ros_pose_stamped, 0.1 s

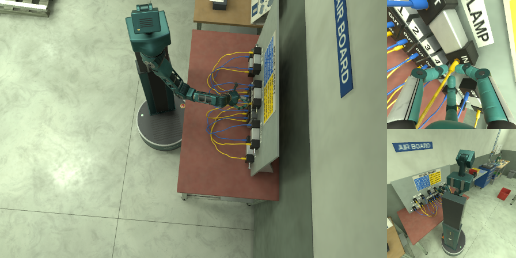R 324 523 269, 25 81 -53, 91 0 42, 18, tips 0 -17 152, 15 9 153, -15 9 153. Base. Camera 973 -48 2122, -29 10 -95, 25 97 3
pose: {position: {x: 0.3236, y: 0.5229, z: 0.2690}, orientation: {x: -0.544, y: -0.684, z: -0.452, w: 0.179}}
gripper: {position: 0.0181}
thumb: {thumb_x: 0.0000, thumb_y: -0.0170, thumb_z: 0.1524}
index: {index_x: 0.0149, index_y: 0.0086, index_z: 0.1525}
middle: {middle_x: -0.0154, middle_y: 0.0089, middle_z: 0.1525}
base: {forward: 0.0000, left: 0.0000, turn_left: 0.000}

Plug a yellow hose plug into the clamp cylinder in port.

pose: {position: {x: 0.3232, y: 0.5218, z: 0.2674}, orientation: {x: -0.531, y: -0.659, z: -0.499, w: 0.189}}
thumb: {thumb_x: 0.0000, thumb_y: -0.0169, thumb_z: 0.1524}
index: {index_x: 0.0146, index_y: 0.0085, index_z: 0.1526}
middle: {middle_x: -0.0156, middle_y: 0.0086, middle_z: 0.1527}
